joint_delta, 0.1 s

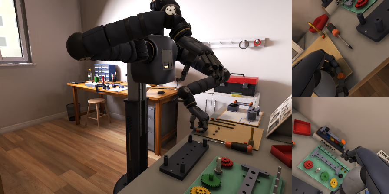R joints 106 89 -85 124 -100 77 -144, 448 -377 314, 0 0 -100, 100 0 0, 96, tips 15 -12 123, 21 106 124, 4 106 125, -13 107 122, -28 104 102. L joints 67 4 -113 111 21 -90 110, 360 -85 2, 3 -1 -100, -98 18 -4, 4, tips 18 -30 107, 19 -55 108, 7 -44 69, -10 -40 61, -21 -40 55. Torso joints 727. Base. Camera 646 -942 388, -57 79 -22, 81 59 0

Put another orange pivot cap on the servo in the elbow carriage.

Rt500500500 L500500500499500501500496t500498498i501506497m500500497r500500497l500500498 B500500500
